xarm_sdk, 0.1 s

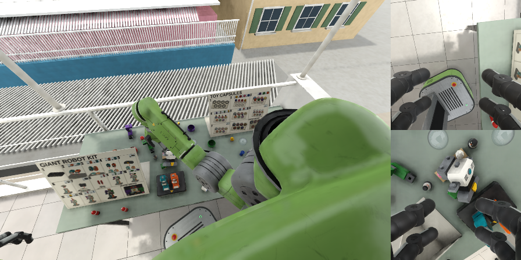R 480 -83 230, 0 0 -100, -88 -47 0, 44, tips 19 -30 147, 18 29 147, -18 30 147, -18 -30 147. L 363 494 230, -1 -1 -100, 87 -50 0, 57, tips 19 36 147, 18 -37 146, -18 -37 147, -18 36 147. Base. Camera 98 -38 852, 48 -32 -82, -55 -84 0
right.set_servo_cartesian([480.1, -83.4, 230.0, -180.0, 0.3, -62.0])
right.set_gripper_position(293)
right.move_thumb(18.8, -30.1, 146.9)
right.move_index(18.4, 29.5, 146.6)
right.move_middle(-18.4, 29.9, 146.6)
right.move_ring(-18.4, -29.7, 146.6)
left.set_servo_cartesian([363.0, 493.9, 229.7, -179.9, 0.6, 60.2])
left.set_gripper_position(381)
left.move_thumb(18.8, 36.0, 146.9)
left.move_index(18.4, -36.6, 146.2)
left.move_middle(-18.4, -36.7, 146.9)
left.move_ring(-18.4, 36.0, 146.7)
base.move(0.0, 0.0, 0.0)

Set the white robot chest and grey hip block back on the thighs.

right.set_servo_cartesian([478.2, -83.1, 230.9, -179.9, 0.2, -62.0])
right.set_gripper_position(297)
right.move_thumb(18.8, -30.3, 147.0)
right.move_index(18.4, 29.8, 146.8)
right.move_middle(-18.4, 30.2, 146.6)
right.move_ring(-18.4, -30.0, 146.7)
left.set_servo_cartesian([361.2, 493.9, 230.2, -180.0, 0.6, 60.3])
left.set_gripper_position(386)
left.move_index(18.4, -36.7, 146.2)
left.move_middle(-18.4, -36.6, 147.0)
left.move_ring(-18.4, 35.9, 146.8)
base.move(30.4, 0.2, 0.0)
